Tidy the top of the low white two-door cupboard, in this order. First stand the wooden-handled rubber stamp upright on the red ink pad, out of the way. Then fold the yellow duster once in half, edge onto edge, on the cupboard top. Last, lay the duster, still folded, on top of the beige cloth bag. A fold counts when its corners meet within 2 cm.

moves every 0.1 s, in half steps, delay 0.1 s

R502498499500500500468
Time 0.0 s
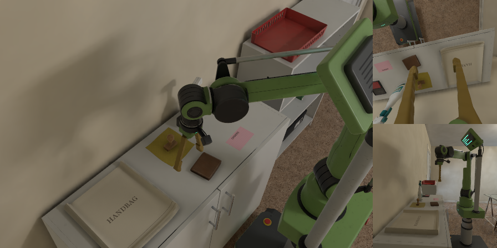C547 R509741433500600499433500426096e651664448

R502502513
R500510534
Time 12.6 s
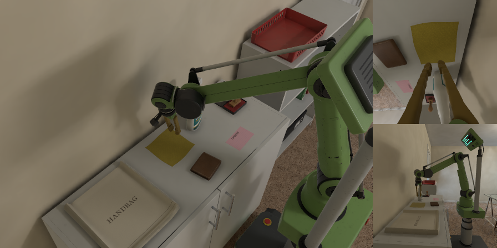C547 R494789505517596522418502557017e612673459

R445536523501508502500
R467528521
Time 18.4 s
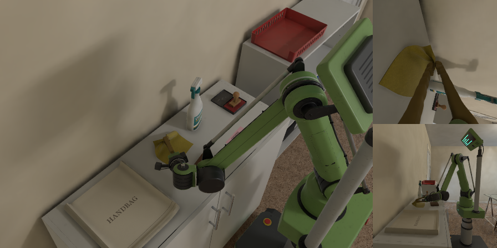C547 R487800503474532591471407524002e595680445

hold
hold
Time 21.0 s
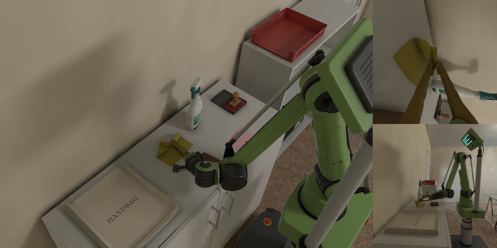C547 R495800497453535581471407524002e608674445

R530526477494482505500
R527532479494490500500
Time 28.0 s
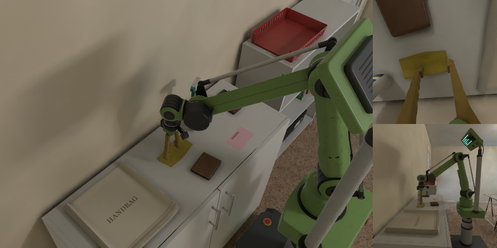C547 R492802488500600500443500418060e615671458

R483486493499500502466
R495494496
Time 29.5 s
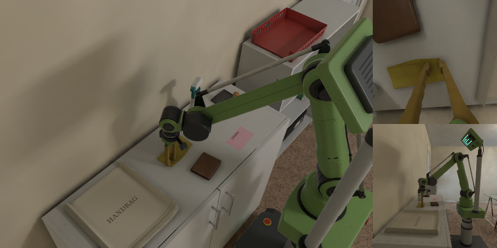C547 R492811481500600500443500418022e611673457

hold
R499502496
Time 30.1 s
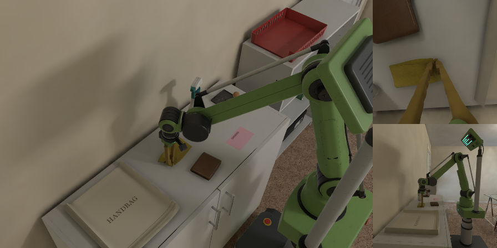C547 R492811481500600500443500418002e610673457

hold
R495484490
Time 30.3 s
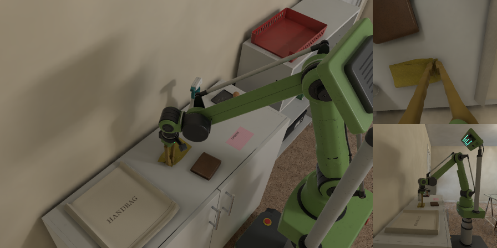C547 R492811481500600500443500418002e610673457

R489468482
R486458477
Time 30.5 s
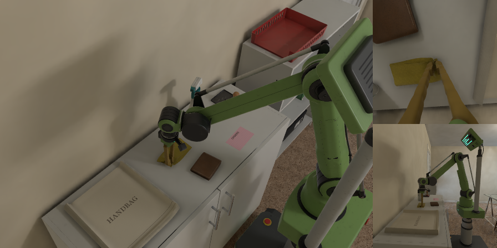C547 R491809480500600500443500418002e611673457

R485454475
R479454467
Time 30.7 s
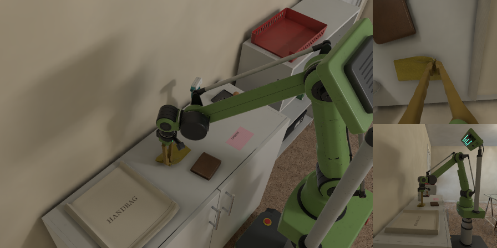C547 R490805477500600500443500418002e612673456

R474456461
R473458459
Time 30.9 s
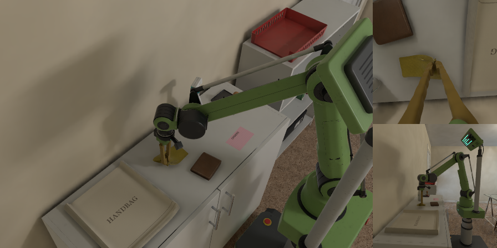C547 R487801474500600500443500418002e613672455

R478464462
R488476478
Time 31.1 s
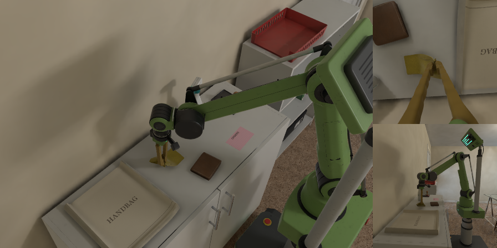C547 R484796470500600500443500418002e613672454

R497490491
hold
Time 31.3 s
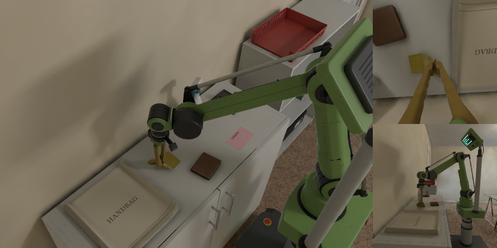C547 R483795468500600500443500418002e613672453

hold
hold
hold
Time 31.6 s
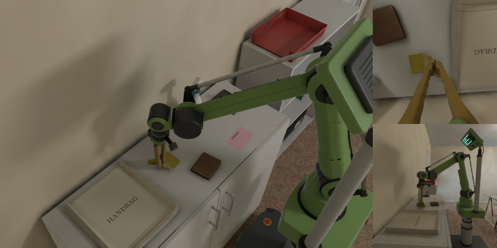C547 R483795468500600500443500418002e613672453

hold
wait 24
R483498480
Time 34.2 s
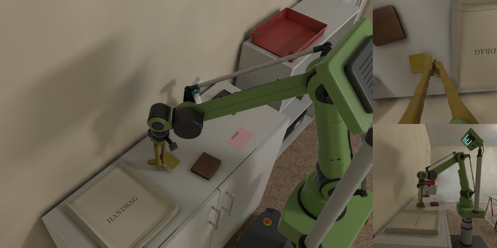C547 R483795468500600500443500418002e613672453

R464498460
R446500444
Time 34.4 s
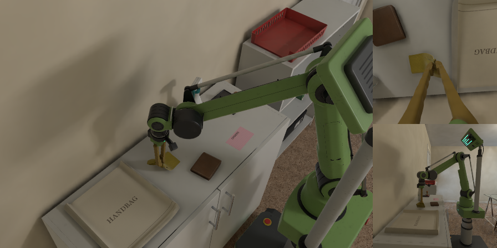C547 R482794467500600500443500418002e612672453

R443500437
R440498434
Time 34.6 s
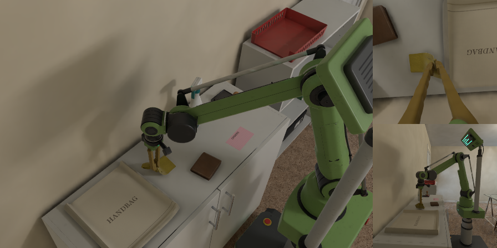C547 R476795461500600500443500418002e607674451

R436498433
R438498436
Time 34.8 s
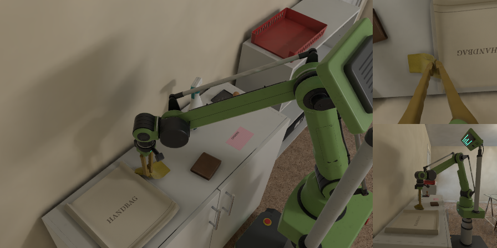C547 R470795455500600501443501418002e602676449

R438498434
R439500432
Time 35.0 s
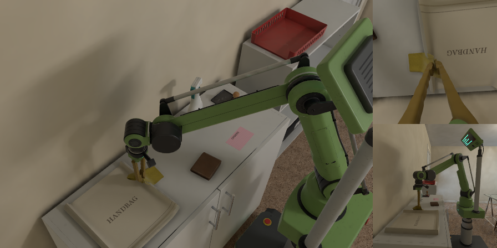C547 R463795448500600501443501418002e597679447

R440502434
R444510435494500505500
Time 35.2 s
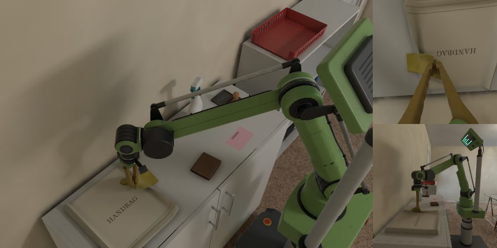C547 R457795441500600501443501418002e591682445

R451516440491500508500
R456524443486500511500
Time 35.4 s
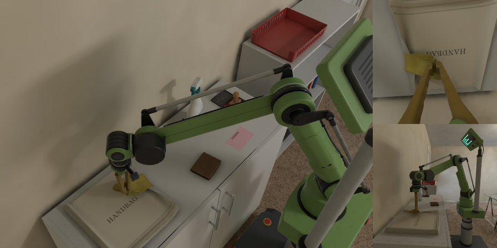C547 R450796434500600500443500418002e586686443

R460530444481500513500
R463534447479500515500
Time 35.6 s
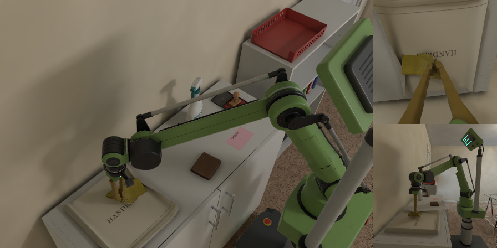C547 R446798428497600496443494418002e583688441

R467534449481500513500
R475532459
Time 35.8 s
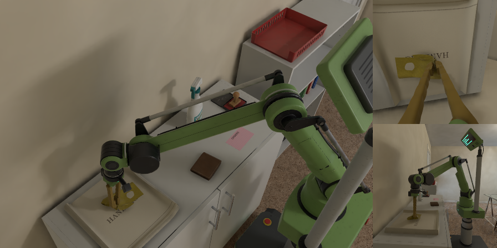C547 R442802423492599488443486419002e581690441

R485526475502500499500
R495522488515500490500
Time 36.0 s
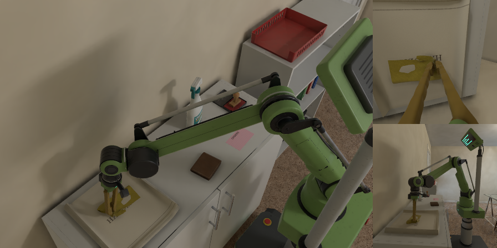C547 R438806419489598484444481420002e579691440

R499518496523500486500
R502512499521500485500
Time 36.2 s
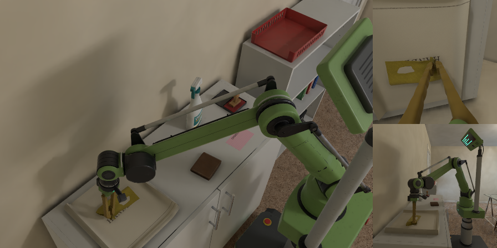C547 R438808417492599489443486419002e576694438

R502508501515500490510
R502504501508500494500
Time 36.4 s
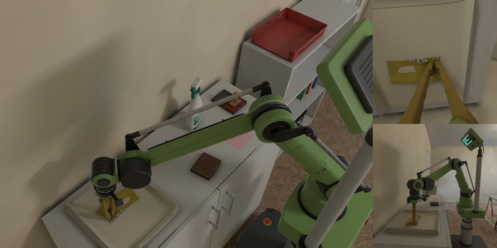C547 R438810417497600496443496418002e573697436

R502502499502500499522
R502504501
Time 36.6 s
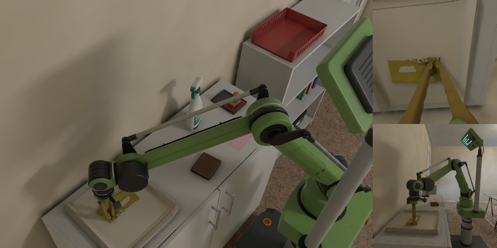C547 R438810417500600500443500418003e571698435

R502502499
hold
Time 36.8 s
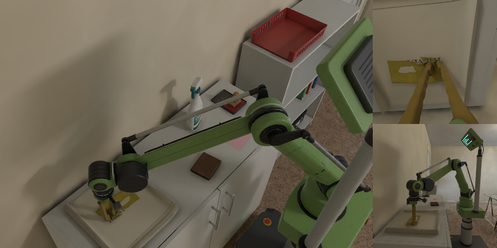C547 R438811417500600500443500418014e571698435

hold
hold
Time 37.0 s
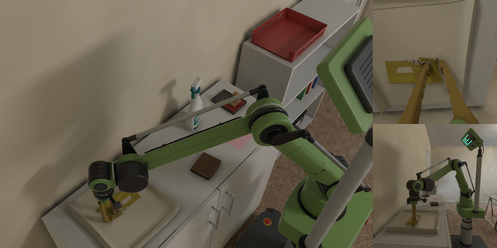C547 R438811417500600500443500418024e571698435

R502476501
R501450502502500501540
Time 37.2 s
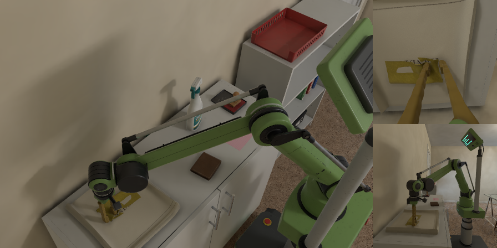C547 R438811417500600500443500418024e571698435

R505426506506500508540
R503418509511500518540
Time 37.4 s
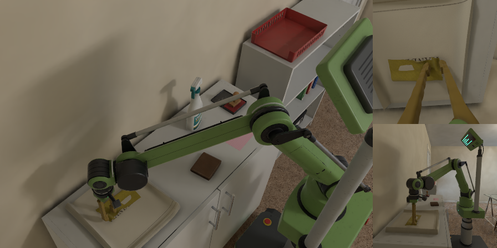C547 R438806418500600500443500418024e573697435

R505418512516500524540
R504428514517500526536
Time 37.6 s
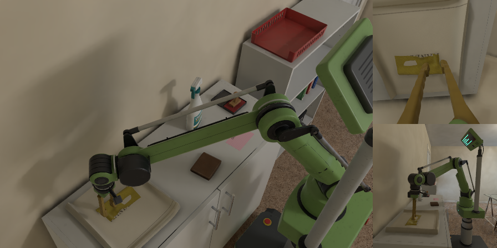C547 R438798419494600504443500418034e578693435

R503446509515500521500
R504462507511500514500
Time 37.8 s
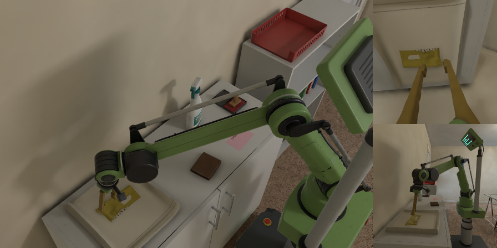C547 R438790420485598510443500418052e584688435

R501482504507500506500
R502492501
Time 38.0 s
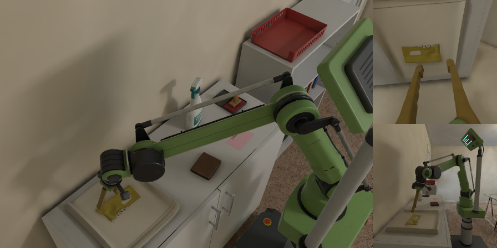C547 R438786421480597514443500418070e588685435

hold
hold
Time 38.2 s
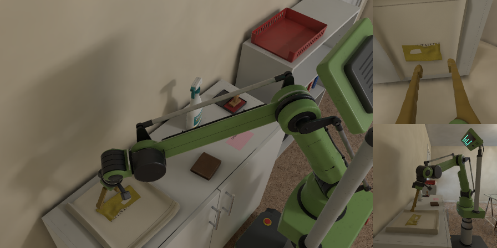C547 R439785422479597515443500418070e588685435

hold
hold
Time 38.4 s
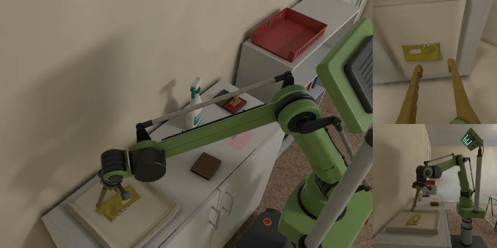C547 R438785422479597515443500418070e588685435

hold
hold
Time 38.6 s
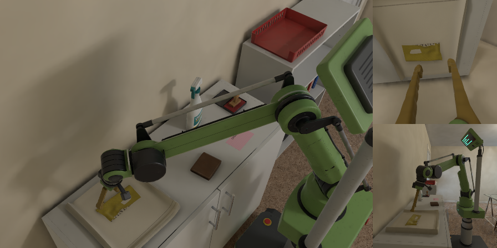C547 R438786422479597515443500418070e588685435

hold
hold
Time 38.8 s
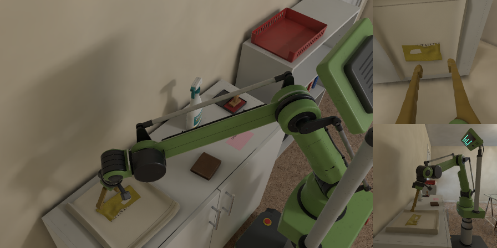C547 R438786422479597515443500418070e588685435

hold
hold
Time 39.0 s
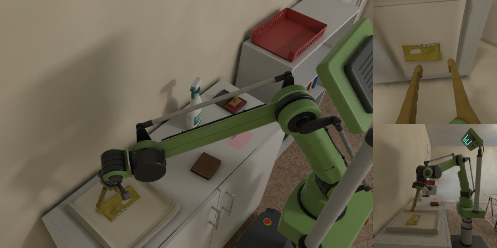C547 R438786422479597515443500418070e588685435

done
